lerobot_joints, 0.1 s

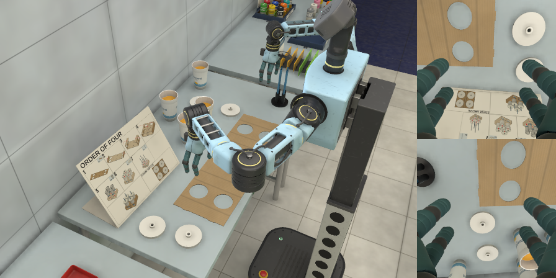R joints 61 83 -63 123 -91 88 128, 383 -325 277, 0 5 -100, -1 100 5, 77, tips 19 -46 130, 19 47 131, -19 47 131, -19 -47 131. L joints 110 85 -113 123 -88 85 128, 382 333 283, 0 -4 -100, 0 100 -4, 77, tips 19 45 130, 19 -48 131, -19 -48 131, -19 48 131. Torso joints 847. Base. Camera -152 1249 1325, 36 -66 -66, -88 -48 0
{"right_j1.pos": 61.4, "right_j2.pos": 83.2, "right_j3.pos": -63.4, "right_j4.pos": 122.9, "right_j5.pos": -91.4, "right_j6.pos": 88.4, "right_j7.pos": 128.4, "right_grip.pos": 69, "right_thumb_x.pos": 18.6, "right_thumb_y.pos": -45.5, "right_thumb_z.pos": 130.2, "right_index_x.pos": 18.6, "right_index_y.pos": 47.4, "right_index_z.pos": 130.9, "right_middle_x.pos": -18.6, "right_middle_y.pos": 47.4, "right_middle_z.pos": 130.9, "right_ring_x.pos": -18.6, "right_ring_y.pos": -47.4, "right_ring_z.pos": 130.9, "left_j1.pos": 109.9, "left_j2.pos": 84.5, "left_j3.pos": -112.9, "left_j4.pos": 122.7, "left_j5.pos": -88.0, "left_j6.pos": 85.0, "left_j7.pos": 127.7, "left_grip.pos": 69, "left_thumb_x.pos": 18.6, "left_thumb_y.pos": 45.3, "left_thumb_z.pos": 130.1, "left_index_x.pos": 18.6, "left_index_y.pos": -47.7, "left_index_z.pos": 131.1, "left_middle_x.pos": -18.6, "left_middle_y.pos": -47.8, "left_middle_z.pos": 131.1, "left_ring_x.pos": -18.6, "left_ring_y.pos": 47.8, "left_ring_z.pos": 131.1, "t1.pos": 847.0, "forward.pos": 0.0, "left.pos": 0.0, "turn_left.pos": 0.0}

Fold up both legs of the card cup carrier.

{"right_j1.pos": 56.5, "right_j2.pos": 83.7, "right_j3.pos": -66.5, "right_j4.pos": 121.4, "right_j5.pos": -93.9, "right_j6.pos": 80.2, "right_j7.pos": 126.3, "right_grip.pos": 47, "right_thumb_x.pos": 18.6, "right_thumb_y.pos": -30.2, "right_thumb_z.pos": 114.0, "right_index_x.pos": 18.6, "right_index_y.pos": 32.8, "right_index_z.pos": 115.8, "right_middle_x.pos": -18.6, "right_middle_y.pos": 32.8, "right_middle_z.pos": 115.8, "right_ring_x.pos": -18.6, "right_ring_y.pos": -32.8, "right_ring_z.pos": 115.8, "left_j1.pos": 105.1, "left_j2.pos": 84.9, "left_j3.pos": -115.5, "left_j4.pos": 121.5, "left_j5.pos": -90.9, "left_j6.pos": 77.5, "left_j7.pos": 126.0, "left_grip.pos": 47, "left_thumb_x.pos": 18.6, "left_thumb_y.pos": 29.9, "left_thumb_z.pos": 114.3, "left_index_x.pos": 18.6, "left_index_y.pos": -33.2, "left_index_z.pos": 116.9, "left_middle_x.pos": -18.6, "left_middle_y.pos": -33.2, "left_middle_z.pos": 116.9, "left_ring_x.pos": -18.6, "left_ring_y.pos": 33.2, "left_ring_z.pos": 116.9, "t1.pos": 847.0, "forward.pos": 0.0, "left.pos": 0.1, "turn_left.pos": 0.0}
